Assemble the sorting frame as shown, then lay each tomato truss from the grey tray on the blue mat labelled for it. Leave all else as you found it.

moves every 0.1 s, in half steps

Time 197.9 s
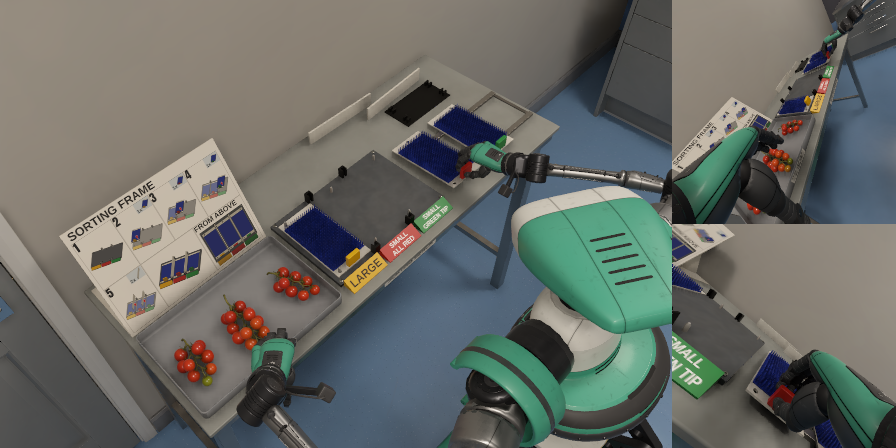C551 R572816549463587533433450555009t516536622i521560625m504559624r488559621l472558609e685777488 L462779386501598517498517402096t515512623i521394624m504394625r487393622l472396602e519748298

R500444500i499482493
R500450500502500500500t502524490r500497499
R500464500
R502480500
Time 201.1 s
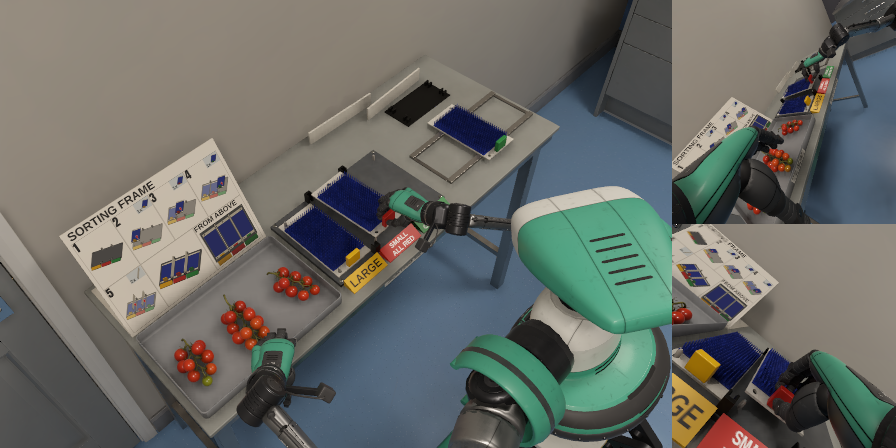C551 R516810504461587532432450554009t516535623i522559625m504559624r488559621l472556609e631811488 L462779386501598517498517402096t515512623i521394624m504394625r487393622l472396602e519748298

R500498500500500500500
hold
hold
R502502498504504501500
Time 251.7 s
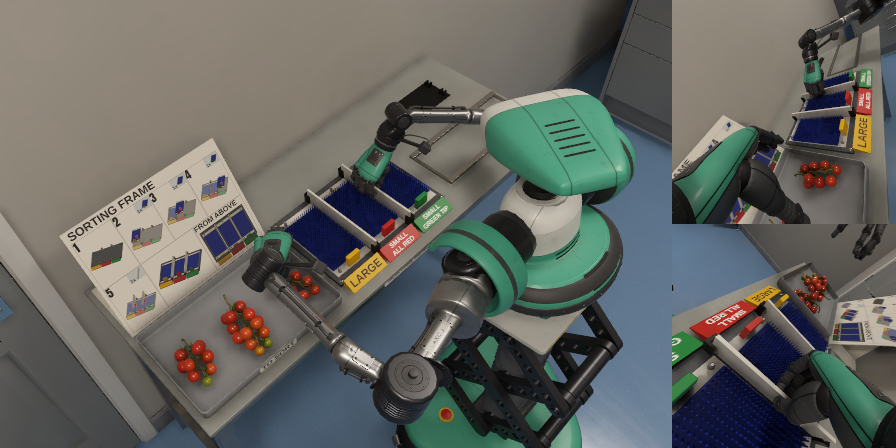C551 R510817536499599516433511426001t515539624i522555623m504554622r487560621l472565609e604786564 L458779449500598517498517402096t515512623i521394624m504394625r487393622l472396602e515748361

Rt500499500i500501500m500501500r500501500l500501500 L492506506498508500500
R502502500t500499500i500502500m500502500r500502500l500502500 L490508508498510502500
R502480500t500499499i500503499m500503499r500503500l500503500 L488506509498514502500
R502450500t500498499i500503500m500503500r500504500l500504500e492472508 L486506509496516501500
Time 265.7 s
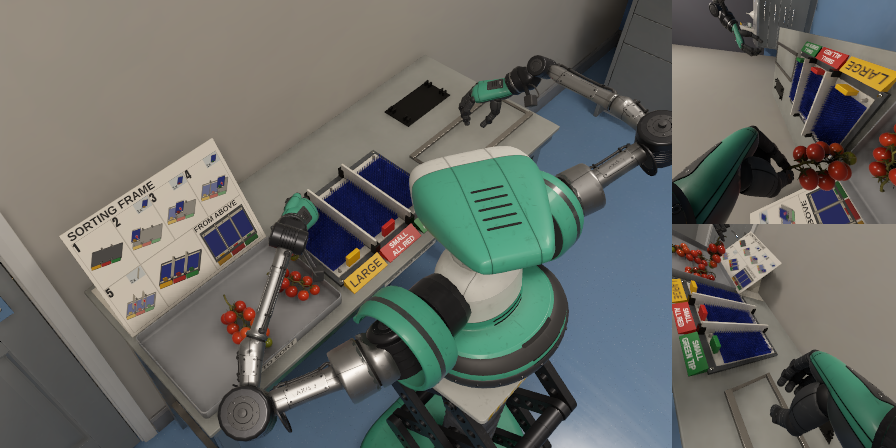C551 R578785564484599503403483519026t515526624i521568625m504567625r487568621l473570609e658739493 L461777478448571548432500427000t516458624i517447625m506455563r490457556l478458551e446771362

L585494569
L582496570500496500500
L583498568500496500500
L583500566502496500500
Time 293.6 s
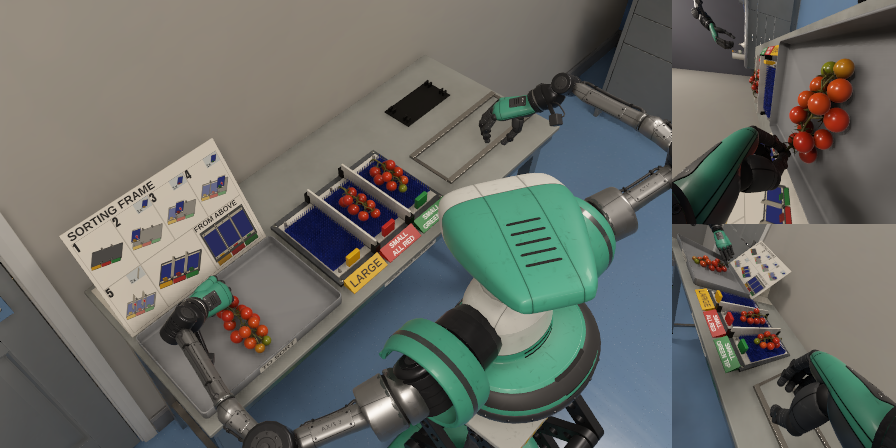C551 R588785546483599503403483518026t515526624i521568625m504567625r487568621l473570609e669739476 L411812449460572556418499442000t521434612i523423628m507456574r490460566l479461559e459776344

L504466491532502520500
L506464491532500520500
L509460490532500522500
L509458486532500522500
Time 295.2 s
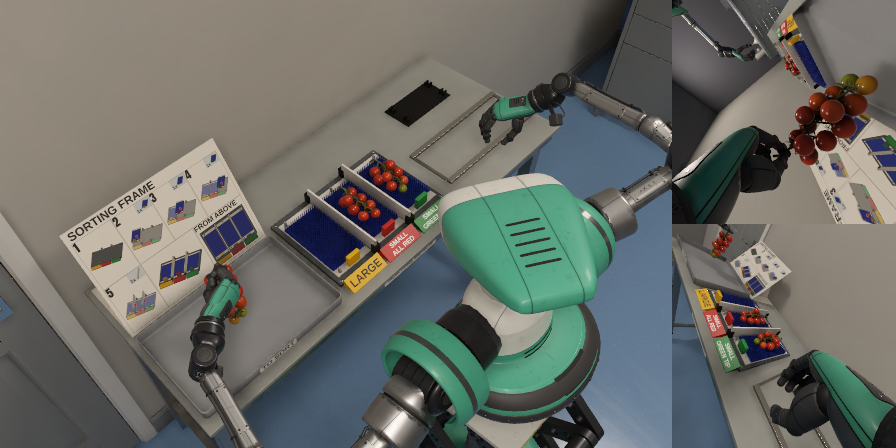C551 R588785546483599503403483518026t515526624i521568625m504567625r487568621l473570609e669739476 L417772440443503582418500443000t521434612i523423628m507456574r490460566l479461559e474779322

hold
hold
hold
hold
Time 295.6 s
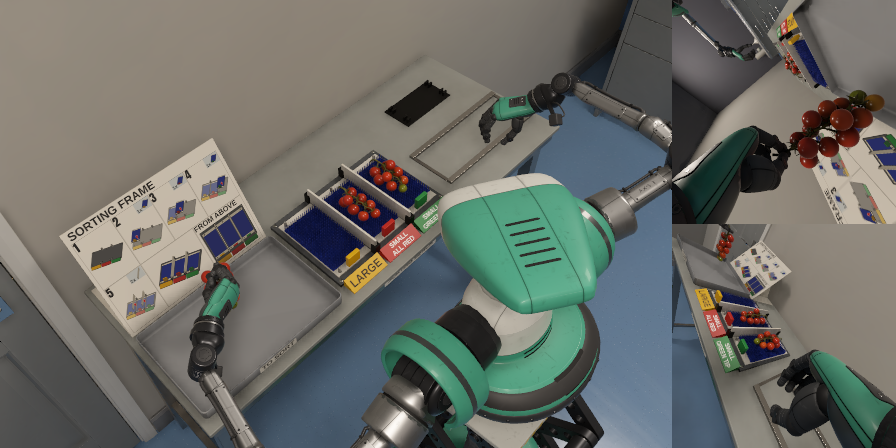C551 R588785546483599503403483518026t515526624i521568625m504567625r487568621l473570609e669739476 L417772440443502582418500443000t521434612i523423628m507456574r490460566l479461559e474779322

L519498515
L542496532500498500500e501512506
L563492547500494500500e499506504
L579490557500494500500e491480502
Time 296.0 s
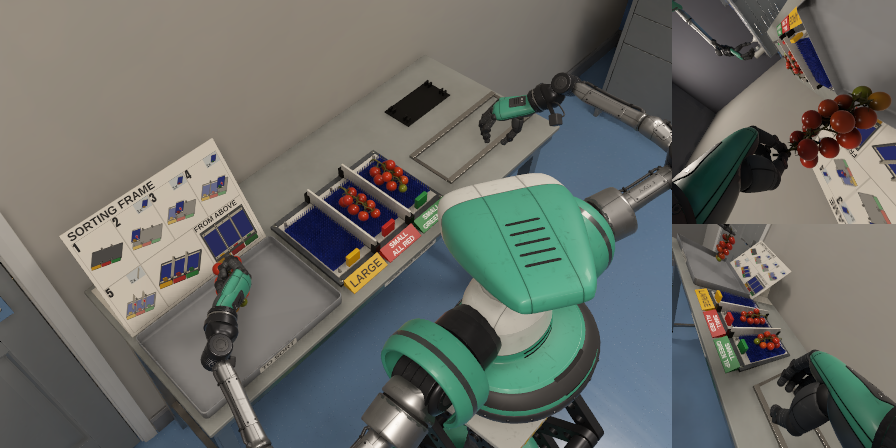C551 R588785546484599503403483518026t515526624i521568625m504567625r487568621l473570609e669739476 L424772446441502581419500441000t521435613i523423628m507456574r490460566l479461559e474780322

L587494561500496500500e481454504
L581494558500496500500e473440510
L555498539e479456512
L527498518e488474508
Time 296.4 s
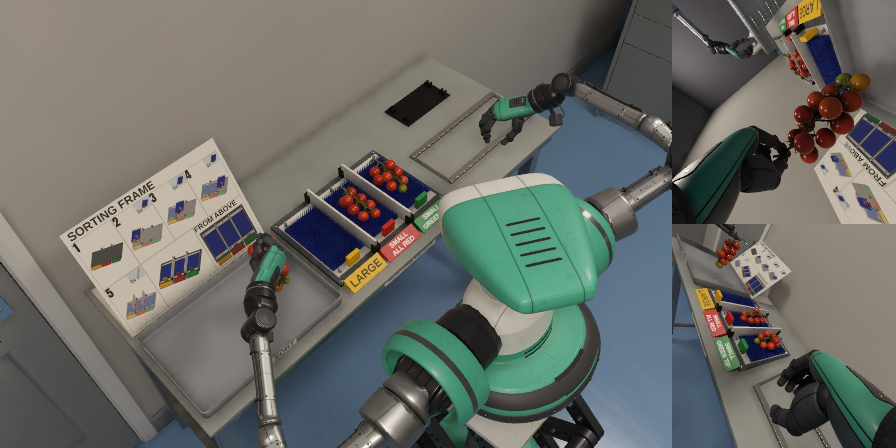C551 R588785546483599503403483518026t515526624i521568625m504567625r487568621l473570609e669739476 L440771458439503579421500439000t521435613i523423628m507456574r490460566l479461559e469770324

L515498507500500500500e495488505
L513500507e495490505
L514494509
L514498509
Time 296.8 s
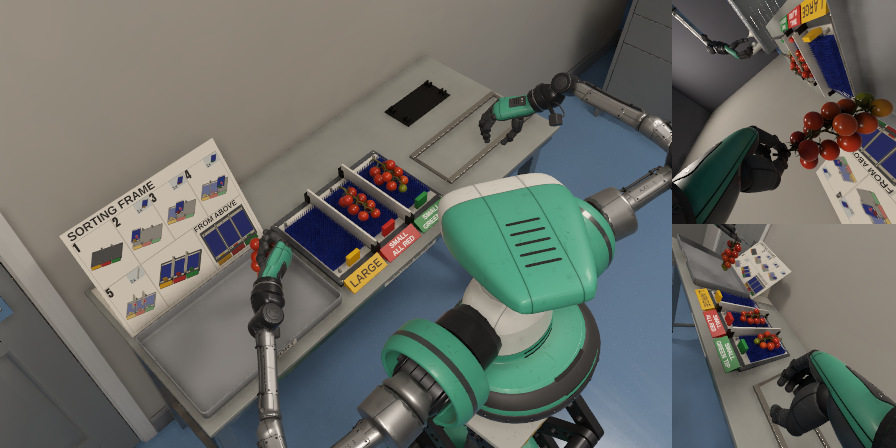C551 R588785546483599503403483518026t515526624i521568625m504567625r487568621l473570609e669739476 L443771460439503579421500439000t521435613i523423628m507456574r490460566l479461559e468767325

L512496509
L514498509
L516498512
L512496509500498500500e492480508
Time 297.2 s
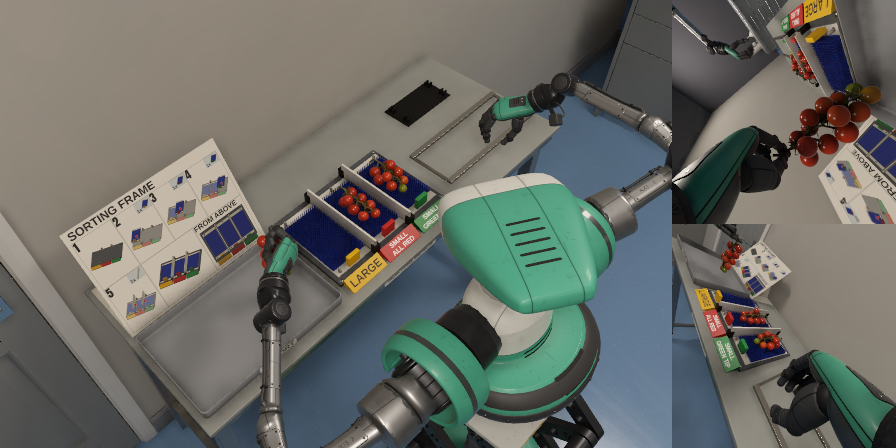C551 R588785546483599503403483518026t515526624i521568625m504567625r487568621l473570609e669739476 L446770463439503579421500439000t521435613i523423628m507456574r490460566l479461559e466765327

L511494507e492478508
L513494507502498498500e492482506
L515498507e494490509
L518496512500498500500e490490510
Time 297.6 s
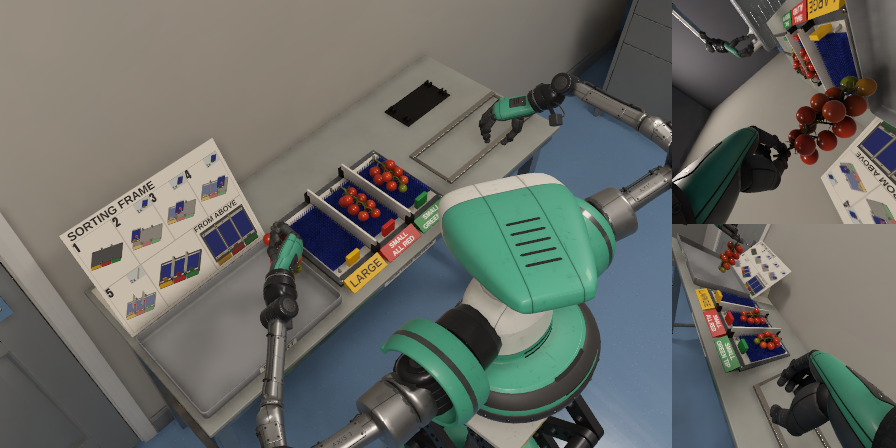C551 R588785546483599503403483518026t515526624i521568625m504567625r487568621l473570609e669739476 L448770464437502578422501437000t521435613i523423628m507456574r490460566l479461559e465761328

L535496526e481488529
L554494541500496500500e472480549
L568496553e467468564
L579496559498496500500e464452584
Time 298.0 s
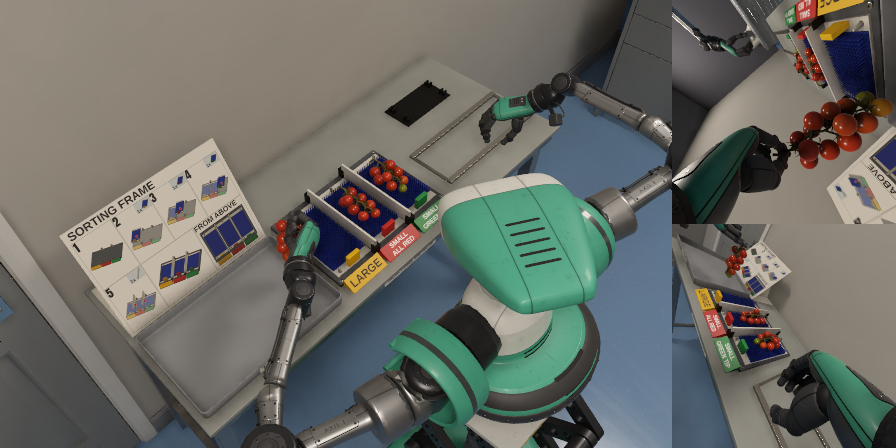C551 R588785546483599503403483518026t515526624i521568625m504567625r487568621l473570609e669739476 L459769473436502576424501436000t521435613i523423628m507456574r490460566l479461559e459756338

L589496561498494500500e468432605
L589494561500494500500e486400624
L576506554500496500500e504390624
L546532539497496497500e510438599
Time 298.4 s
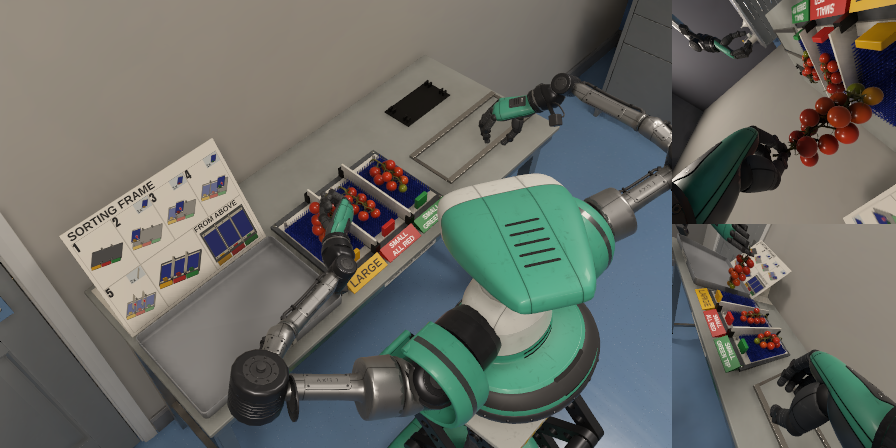C551 R588786546484599503403483518026t515526624i521568625m504567625r487568621l473570609e669739476 L476770486433503574426500433000t521435613i523423628m507456574r490460566l479461559e455737363

L520544531495498495500e503486566
L494556527492500492500
L474548531487500487500
L464538539483500484500e514468536
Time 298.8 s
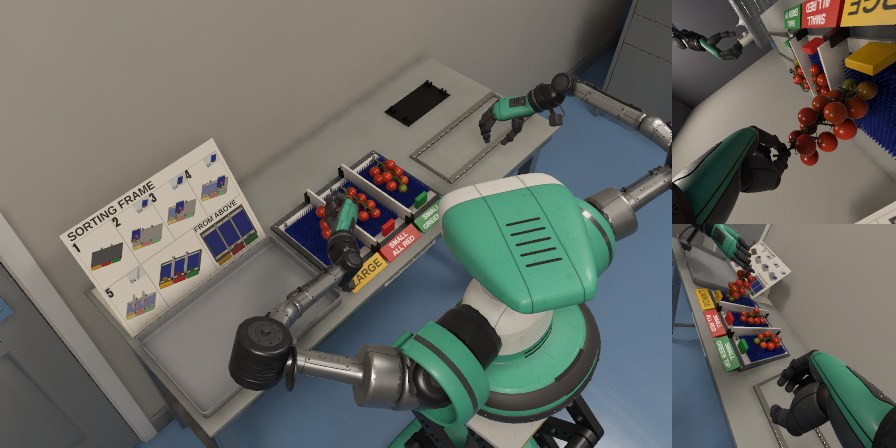C551 R588785546484599503403483518026t515526624i521568625m504567625r487568621l473570609e669739476 L476781493432512572427500431000t521435613i523423628m507456574r490460566l479461559e456737374

L463532543481502483500e530438548
L462532542480500481500e535438551
L462536539476500478500e532458548
L463538535474500478500e527472545
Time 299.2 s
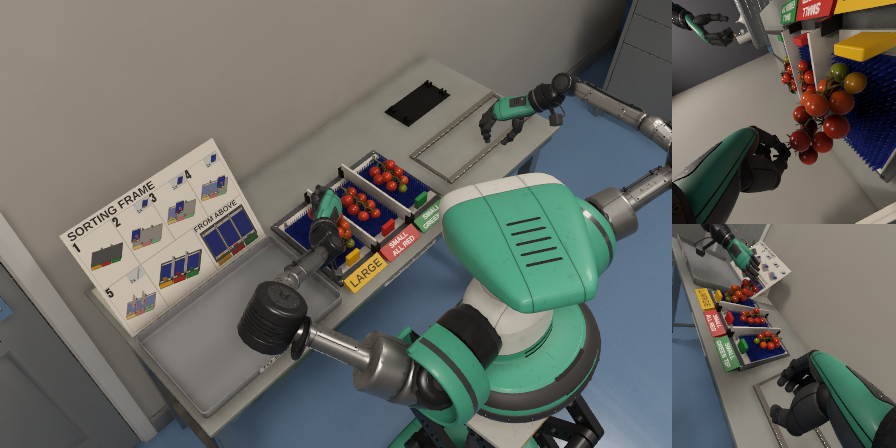C551 R589785546483599503403483518026t515526624i521568625m504567625r487568621l473570609e669739476 L468790502436532569427500432000t521434613i523423628m507456574r490460566l479461559e462725385

L466540533473500475500e519488541
L471536530473500475500e514498538
L476538525473500475500e510506535
L481532522473500475500
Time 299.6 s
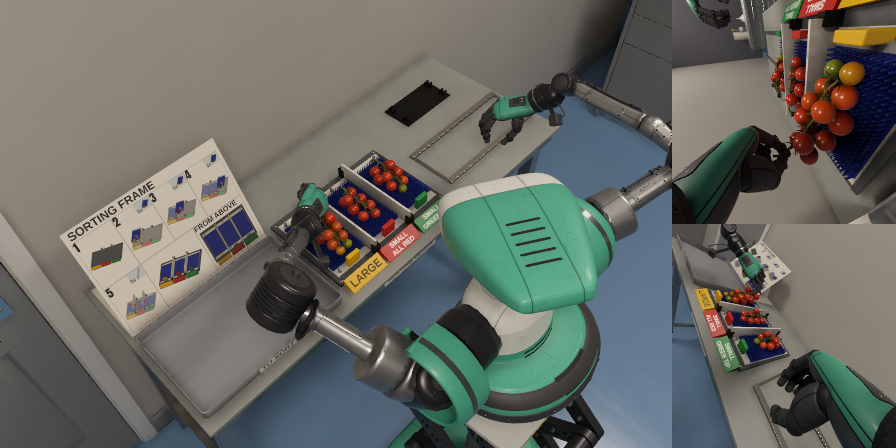C551 R588785546483599503403483518026t515526624i521568625m504567625r487568621l473570609e669739476 L461799509444557560427500432000t521435613i523423628m507456574r490460566l479461559e465724394

L484530517473500475500
L485526513475500476500
L487526511475500476500
L491526510473500475500e500534529
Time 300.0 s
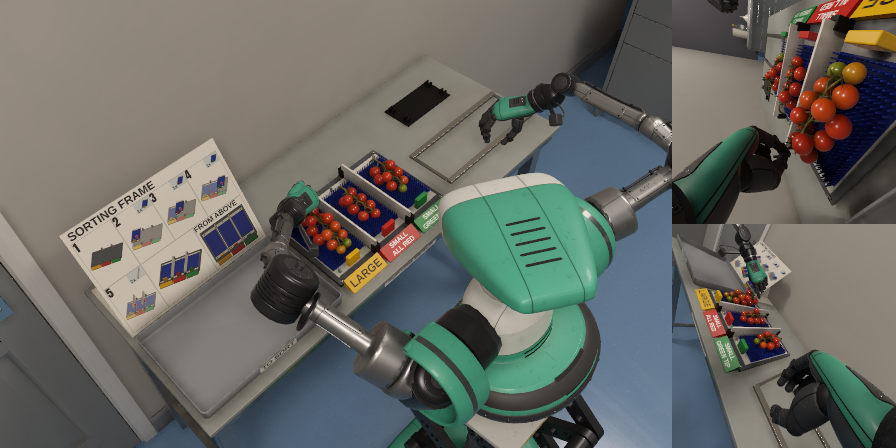C551 R588785546483599503403483518026t515526624i521568625m504567625r487568621l473570609e669739476 L458806511455575549427500432000t521435613i523423628m507456574r490460566l479461559e466729400

L492524506473500475500e497540524
L495524503475500476500e496544526
Re500500500 L497520503478500481500e500540527
L498516502483500486500e502534525
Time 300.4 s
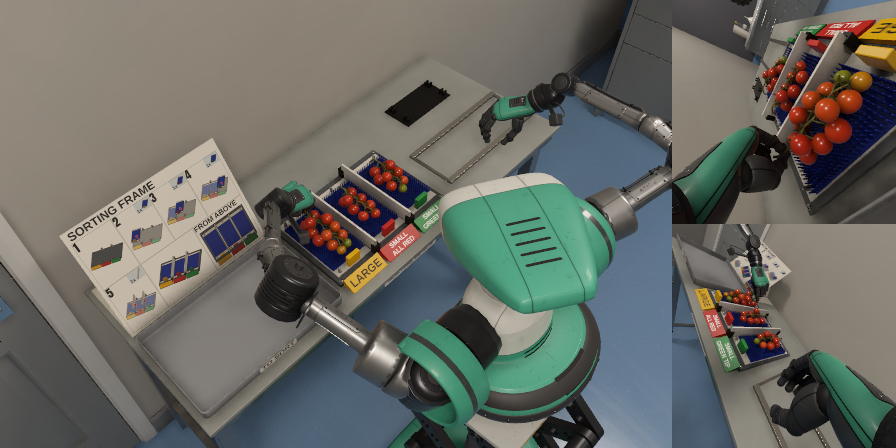C551 R588785546483599503403483518026t515526624i521568625m504567625r487568621l473570609e669739476 L457812512470590532427500432000t521435613i523423628m507456574r490460566l479461559e465738406

L498510502490500490500e503522515
L500504500495500495500e502510509
L500500500e502502502
hold
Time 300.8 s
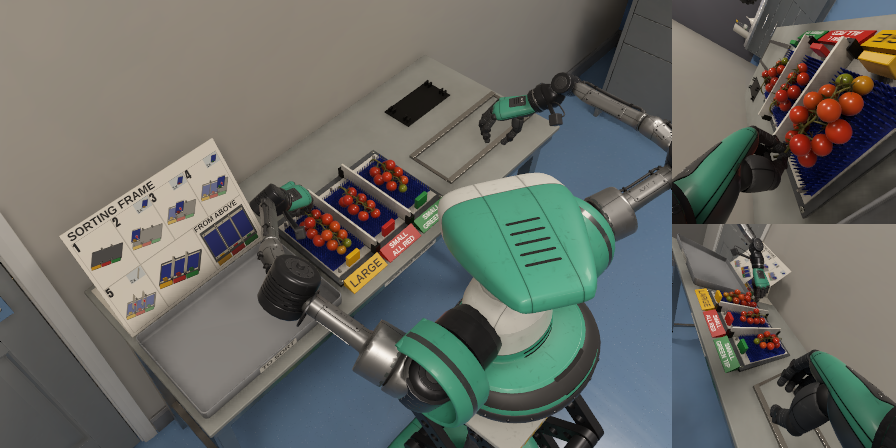C551 R588785546483599503403483518026t515526624i521568625m504567625r487568621l473570609e669739476 L457814512476594526427500432000t521435613i523423628m507456574r490460566l479461559e466741408

hold
hold
hold
hold
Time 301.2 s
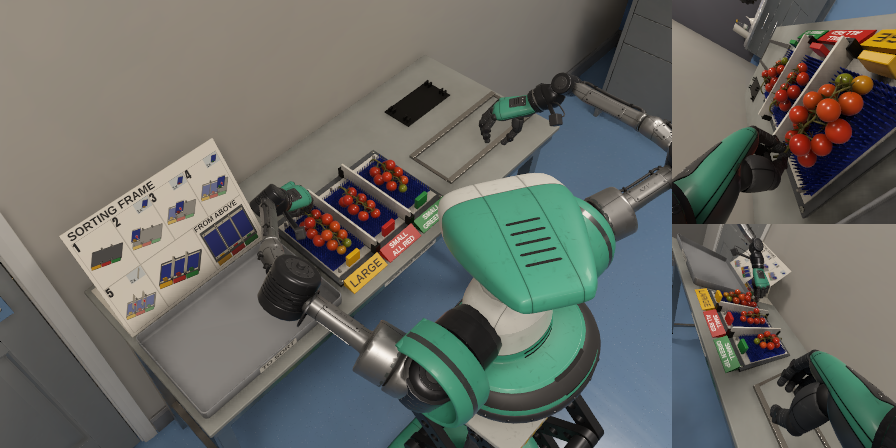C551 R588785546483599503403483518026t515526624i521568625m504567625r487568621l473570609e669739476 L457814512476594526427500432000t521435613i523423628m507456574r490460566l479461559e466741408

L500500498
hold
hold
L498500500
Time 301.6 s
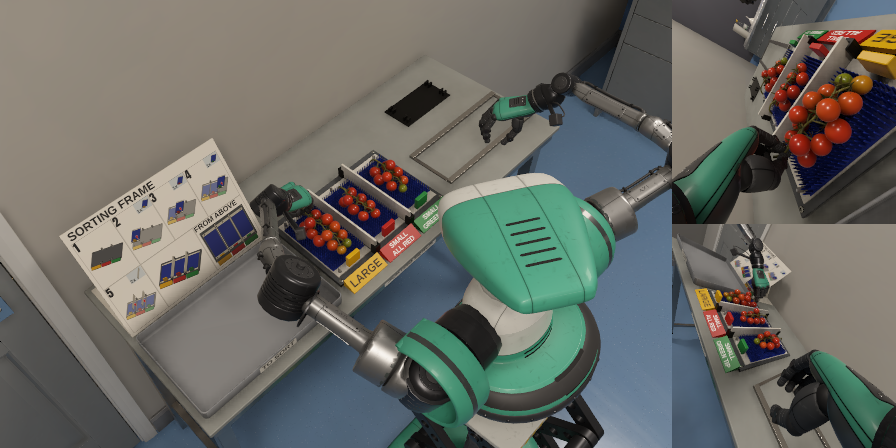C551 R588785546483599503403483518026t515526624i521568625m504567625r487568621l473570609e669739476 L457814512476594526427500432000t521435613i523423628m507456574r490460566l479461559e466741408

hold
L500500500
hold
Lt500501500i500503500
Lt500501500i500501500
Li500499500e497506497
Lt500501500i500498501
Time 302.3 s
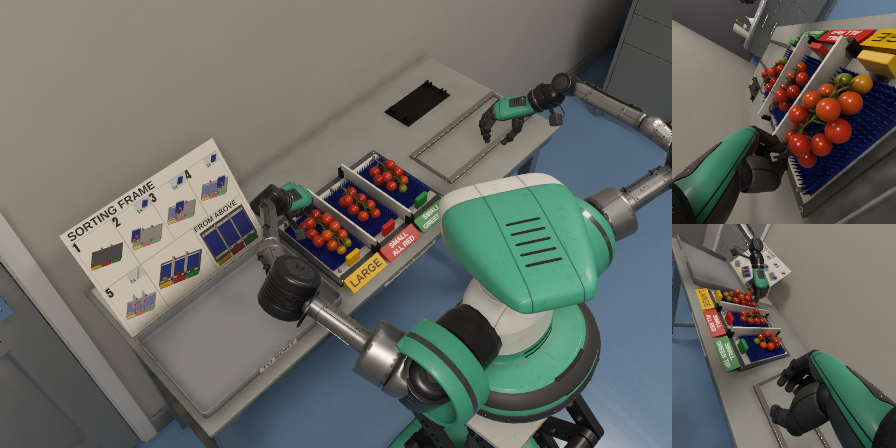C551 R588785546483599503403483518026t515526624i521568625m504567625r487568621l473570609e669739476 L457814512476594526427500432000t521436613i523423628m507456574r490460566l479461559e466742408

Lt500502500i500498501
Lt500503501i501498501
Lt497521507i498486498
Lt496532510i498477496
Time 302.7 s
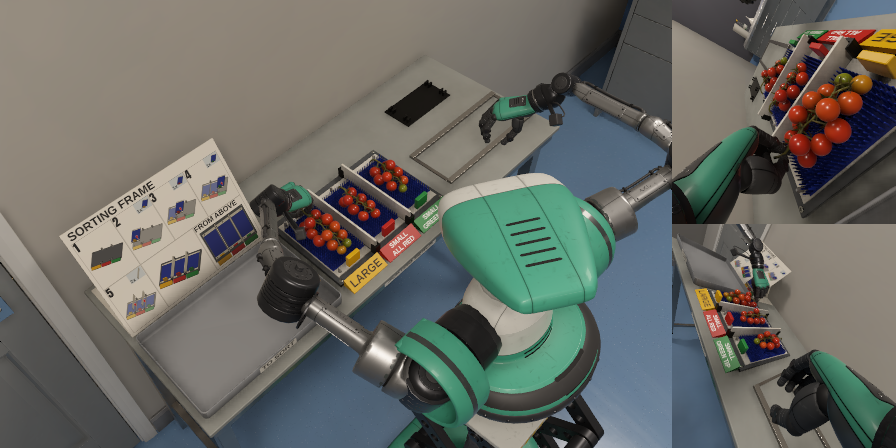C551 R588785546483599503403483518026t515526624i521568625m504567625r487568621l473570609e669739476 L457814512476594526427500432000t520442615i523416629m507456574r490460566l479461559e465742408

Lt496537509i494479495
Lt497538505i494489496
Lt498528502i495496498
Lt499518501
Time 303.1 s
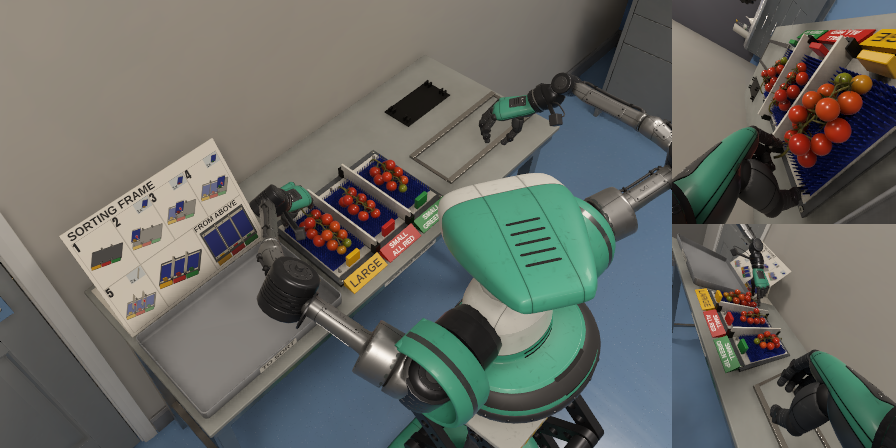C551 R588785546483599503403483518026t515526624i521568625m504567625r487568621l473570609e669739476 L457814512476594526427500432044t516487624i517400626m507456574r490460566l479461559e465742408

Li499497499
Li499498499
Li499499500
Li500501500
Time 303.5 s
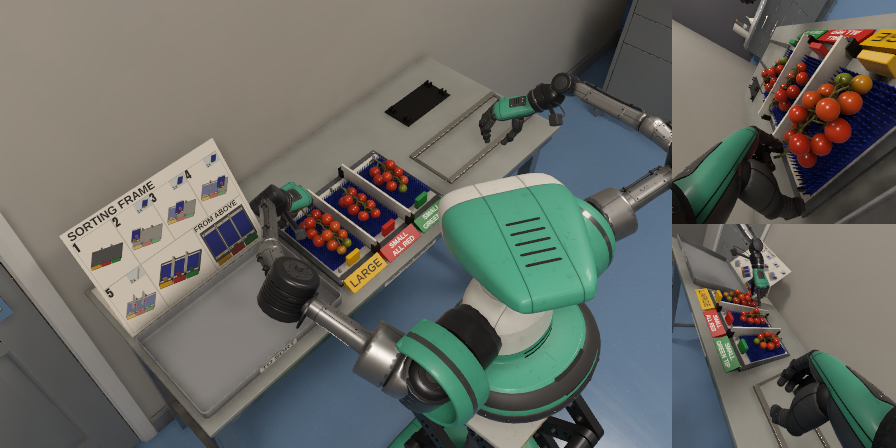C551 R588785546483599503403483518026t515526624i521568625m504567625r487568621l473570609e669739476 L457814512476594526427500432052t515495625i515400626m507456574r490460566l479461559e465742408

Lt500501500i500501500
Li500503500
Li500504500
Li500504500
Li500504500
Li500504500
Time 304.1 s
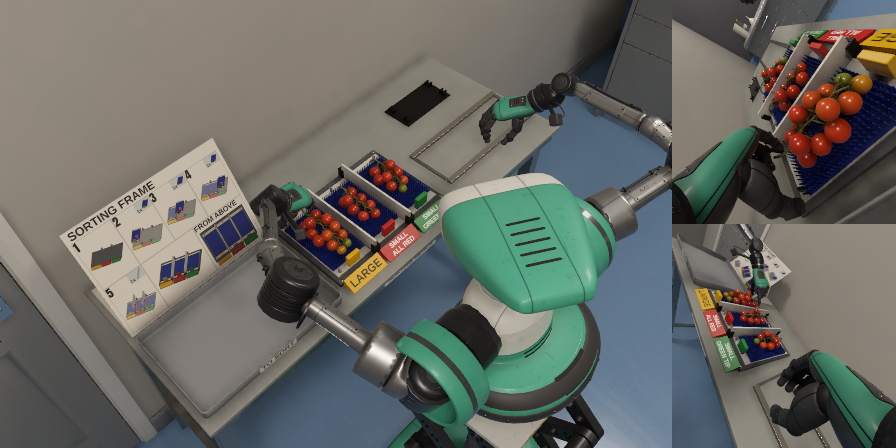C551 R588785546483599503403483518026t515526624i521568625m504567625r487568621l473570609e669739476 L457814512476594526427500432049t515496625i515407626m507456574r490460566l479461559e465742408

Li500504500
Li500503500
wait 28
L500488502e496506499
L499468504e496500491
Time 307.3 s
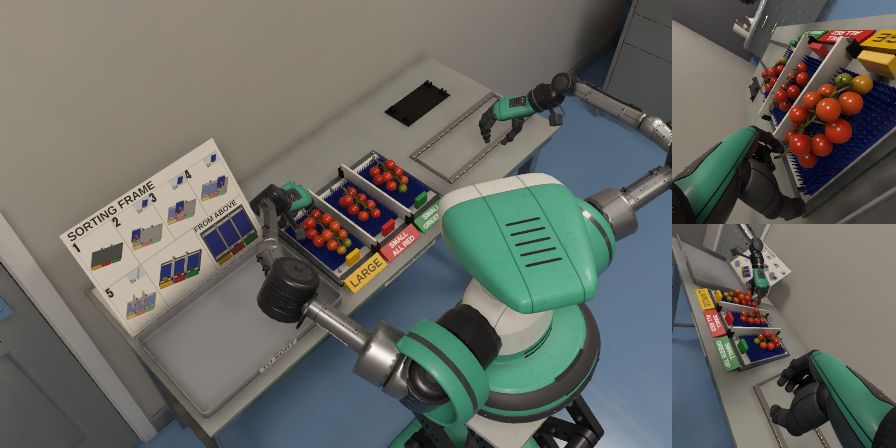C551 R588785546483599503403483518026t515526624i521568625m504567625r487568621l473570609e669739476 L457813512476594526427500432047t515496625i515410626m507456574r490460566l479461559e465742408

L498442502e496488489
L499418496e494482482
L504412474e483478457
L515428444e472474432
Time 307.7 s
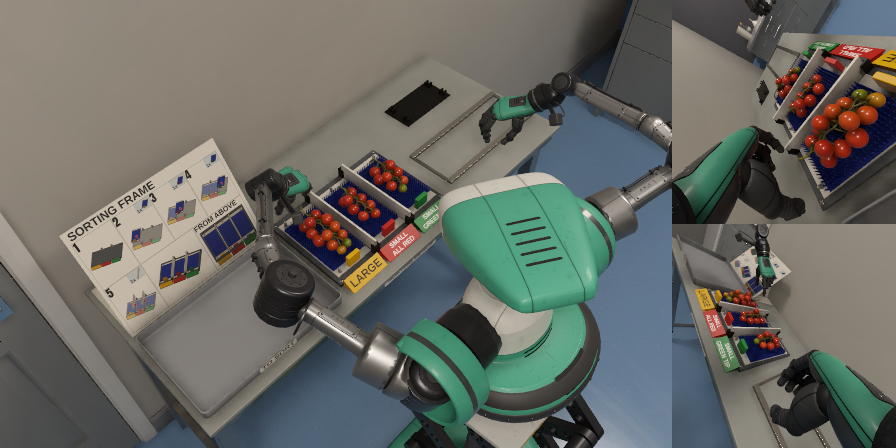C551 R588785546483599503403483518026t515526624i521568625m504567625r487568621l473570609e669739476 L457798510476594526427500432047t515496625i515410626m507456574r490460566l479461559e463739402

L524448421e473466412
L529460410e480462409
L532468405498500500500e487464403
L530468404e493470404
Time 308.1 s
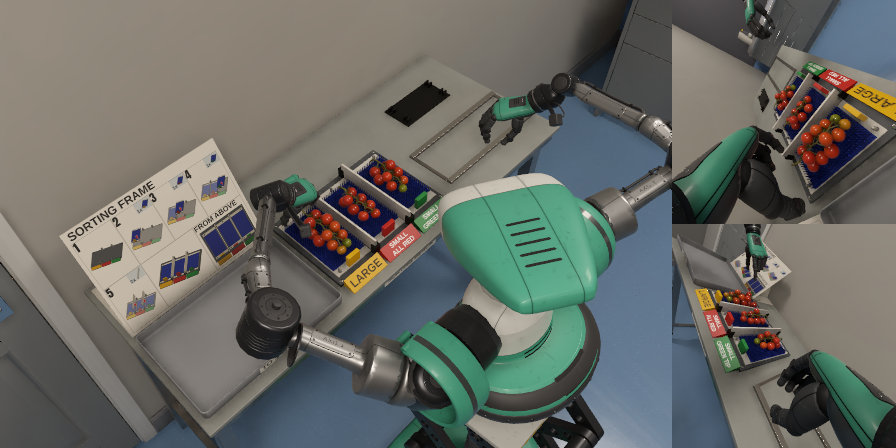C551 R588785546483599503403483518026t515526624i521568625m504567625r487568621l473570609e669739476 L463788492475593526427500432047t515496625i515410626m507456574r490460566l479461559e459731382

L530466404e497480405
L532466407e502486410
L529470420e505492423
L524480442e505498442
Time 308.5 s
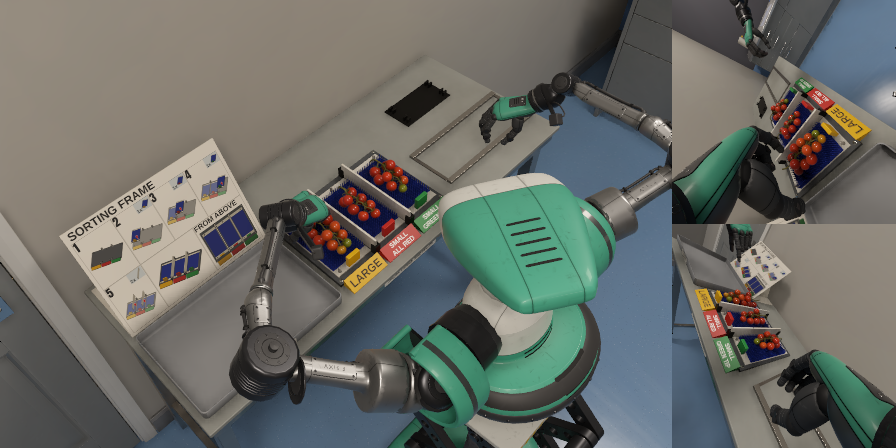C551 R588785546483599503403483518026t515526624i521568625m504567625r487568621l473570609e669739476 L469781474475593527427500432047t515496625i515410626m507456574r490460566l479461559e459728362

L514490464e504500466
L506496485
hold
hold
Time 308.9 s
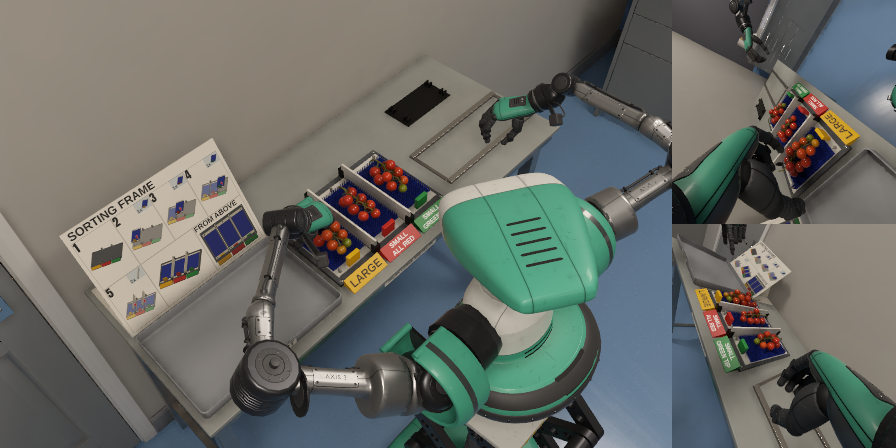C551 R588785546483599503403483518026t515526624i521568625m504567625r487568621l473570609e669739476 L472779468476594526427500432047t515496625i515410626m507456574r490460566l479461559e460728358

hold
hold
hold
hold
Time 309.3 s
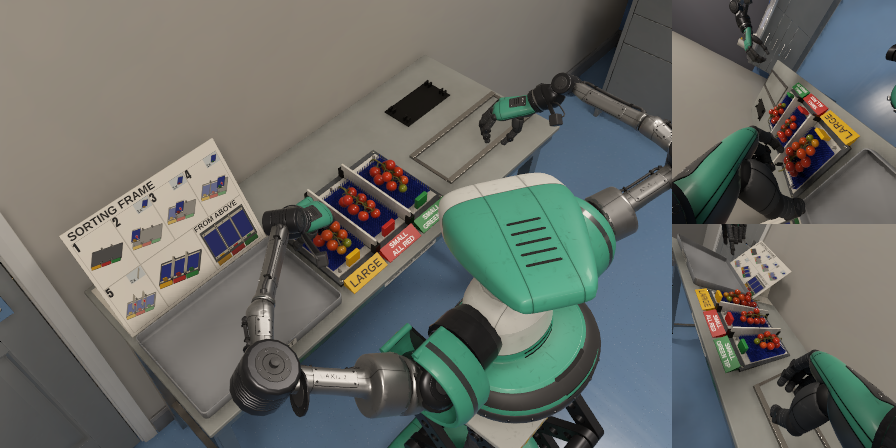C551 R588785546483599503403483518026t515526624i521568625m504567625r487568621l473570609e669739476 L472779468476594526427500432047t515496625i515410626m507456574r490460566l479461559e460728358

hold
hold
hold
hold
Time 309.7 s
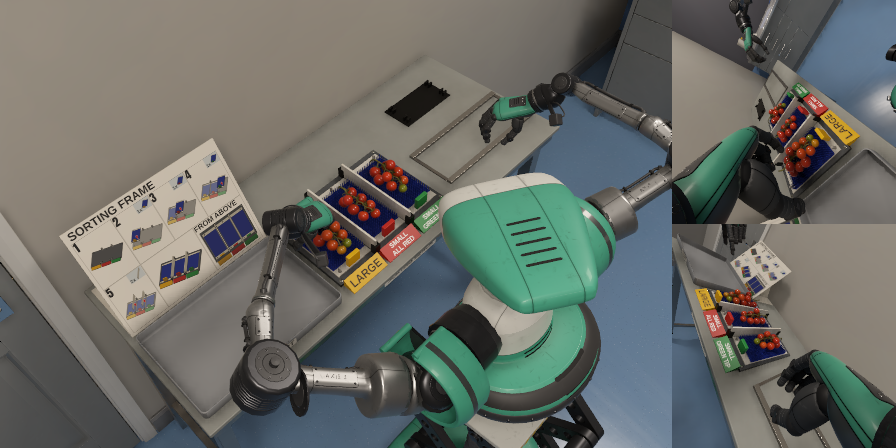C551 R588785546483599503403483518026t515526624i521568625m504567625r487568621l473570609e669739476 L472779468476594526427500432047t515496625i515410626m507456574r490460566l479461559e460728358

done
